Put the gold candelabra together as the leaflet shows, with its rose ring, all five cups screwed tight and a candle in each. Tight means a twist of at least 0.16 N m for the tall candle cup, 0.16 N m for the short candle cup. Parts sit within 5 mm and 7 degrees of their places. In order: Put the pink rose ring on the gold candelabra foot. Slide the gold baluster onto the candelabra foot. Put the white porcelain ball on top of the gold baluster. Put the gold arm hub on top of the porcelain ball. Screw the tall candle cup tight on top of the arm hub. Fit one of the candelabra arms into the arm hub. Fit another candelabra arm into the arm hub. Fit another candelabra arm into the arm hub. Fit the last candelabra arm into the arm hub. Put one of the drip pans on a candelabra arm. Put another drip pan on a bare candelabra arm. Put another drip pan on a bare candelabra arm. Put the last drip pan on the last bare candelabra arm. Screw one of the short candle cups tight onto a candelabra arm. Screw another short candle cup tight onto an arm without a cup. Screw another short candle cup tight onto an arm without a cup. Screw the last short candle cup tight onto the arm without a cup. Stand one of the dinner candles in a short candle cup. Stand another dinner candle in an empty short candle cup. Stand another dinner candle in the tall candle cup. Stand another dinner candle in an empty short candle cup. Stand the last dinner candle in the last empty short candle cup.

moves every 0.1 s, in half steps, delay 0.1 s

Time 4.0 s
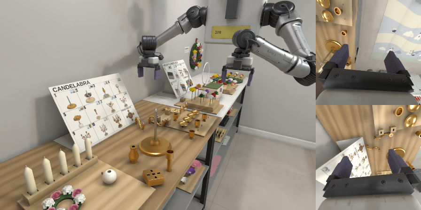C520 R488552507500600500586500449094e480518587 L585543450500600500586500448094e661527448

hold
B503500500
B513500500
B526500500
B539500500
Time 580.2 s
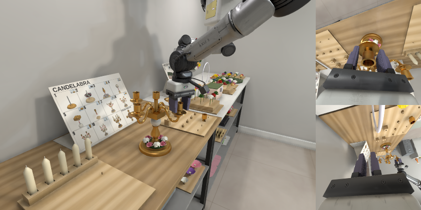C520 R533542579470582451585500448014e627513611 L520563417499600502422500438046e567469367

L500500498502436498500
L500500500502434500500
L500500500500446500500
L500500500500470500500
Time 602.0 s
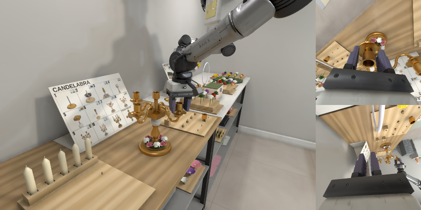C520 R533542579470582451585500448014e627513611 L520563416499600502407500464046e568469368

L500500500502434500500
L500500500500434500500
L500500500500434498500
L500500502502436498500
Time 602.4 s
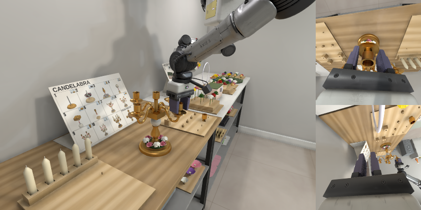C520 R533542579470582451585500448014e627513611 L520563416498600502433500425046e569470368

L500500500502448500500
L502500500500470500500
L500500500
hold
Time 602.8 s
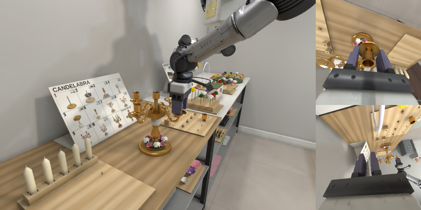C520 R533542579470582451585500448014e627513611 L521563416498600502459501409046e569470368

hold
hold
hold
hold
L500500500500500500496
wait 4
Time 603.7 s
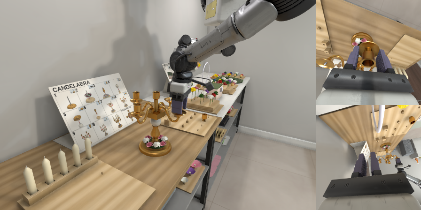C520 R533542579470582451585500448014e627513611 L520563417498600502459501409044e569471368

L500500500500500500496
hold
L500500500500500500496
hold
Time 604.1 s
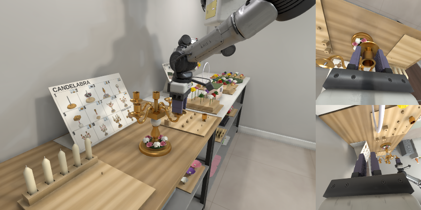C520 R533542579470582451585500448014e627513611 L520563417498600502459501409034e569471368

L500500500500500500496
hold
L500500500500500500496
hold
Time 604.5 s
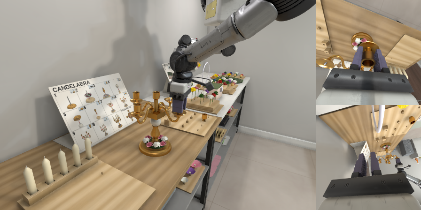C520 R533542579470582451585500448014e627513611 L520563417498600502459501409029e569471368

L500500500500500500496
hold
hold
hold
L500500500500500500505
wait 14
L500500500500516500500
L500500500500548500500
L500500500500572502500
